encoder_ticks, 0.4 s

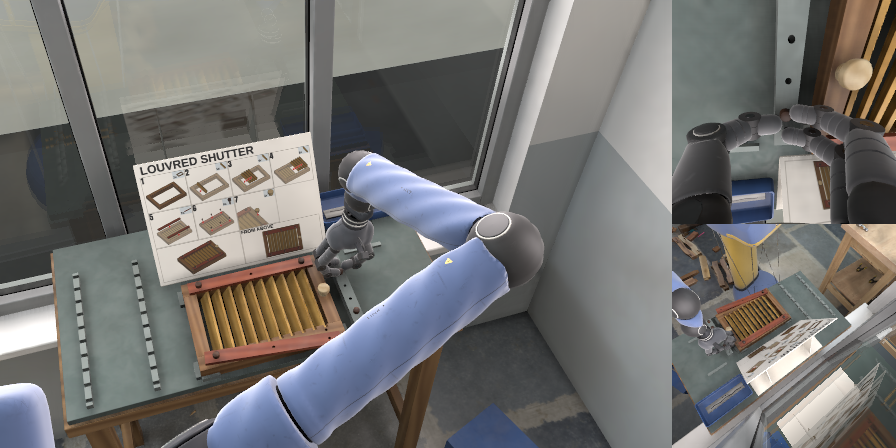R joints 22 114 -44 106 -58 21 28, 453 -801 49, 10 11 -99, 33 94 14, 4, tips 0 -14 159, 15 16 161, -15 8 159. Torso joints 581. Base. Camera -363 -110 1386, 52 -43 -74, -61 -79 3
2302,3344,1553,3256,1384,2288,2367,4,0,-14,159,15,16,161,-15,8,159,581,0,0,2048

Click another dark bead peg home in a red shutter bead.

2302,3344,1552,3256,1384,2288,2366,0,0,-8,155,15,9,157,-15,5,157,581,0,0,2048
